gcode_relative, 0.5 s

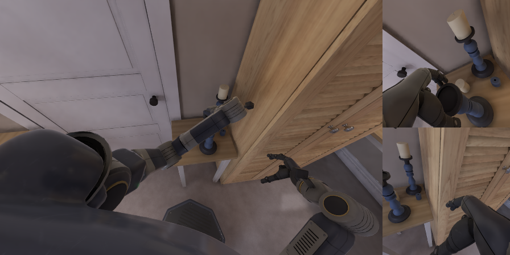R 382 -189 983, 9 49 -87, 98 -18 0, 96, tips 15 -12 123, 23 106 124, 6 106 125, -10 40 66, -22 39 60. L 524 81 984, 1 0 -100, -73 -68 0, 80, tips 15 1 124, 24 -95 125, 6 -94 125, -10 -41 66, -21 -39 59. Base. Camera 101 27 1495, 55 23 -80, 39 -92 0

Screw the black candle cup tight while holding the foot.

T2 G91 G1 X-0.8 Y0.0 Z-0.2 A0.0 B-0.1 C0.0 S67.5
T2 M100 (thumb) -0.1 -7.7 0.0
T2 M100 (index) -0.4 6.7 0.0
T2 M100 (middle) 0.0 4.1 0.0
